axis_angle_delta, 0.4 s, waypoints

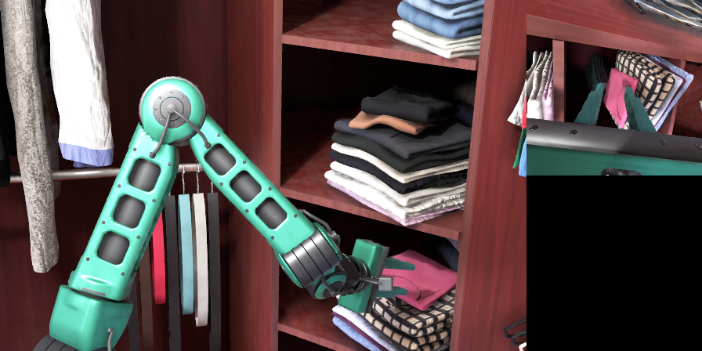R 443 -696 240, 51 -77 -38, -22 31 -92, 40. Camera -910 -124 1009, 91 -19 -36, -21 -98 1

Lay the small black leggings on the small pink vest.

position: -1.6 1.9 10.0; rotation: -0.45 -0.47 0.75 4.2; gripper: 4.6
